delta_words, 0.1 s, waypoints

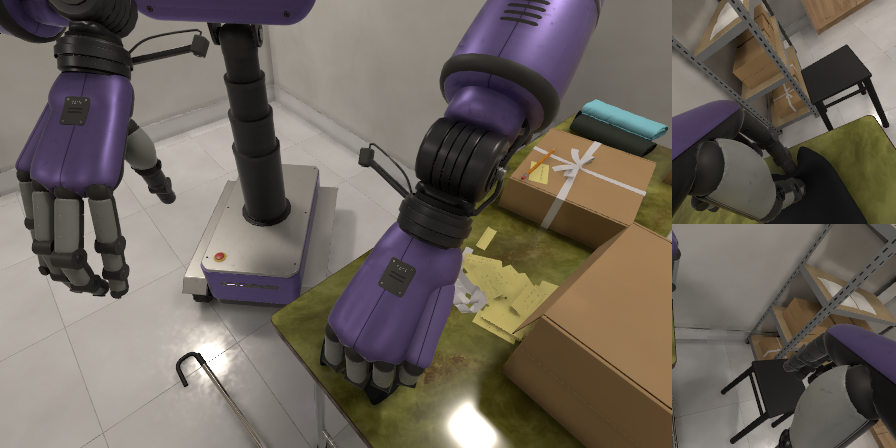R -312 441 417, 0 100 0, -9 0 -100, 168, tips 26 -19 216, 37 182 218, 7 183 219, -22 184 213, -49 181 180. L 55 566 281, 4 100 6, 58 -8 81, 0, tips 39 -76 215, 40 -109 219, 11 -76 130, -17 -71 116, -37 -68 104. Camera 1355, 1 71 71, 100 -1 0

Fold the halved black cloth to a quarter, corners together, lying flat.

R up 1 tipaway 0t500500500i500500500 L right 3 up 18 away 2 tipnear 4 tipleft 2t501486494i499512497m500500500r500500501l500500500
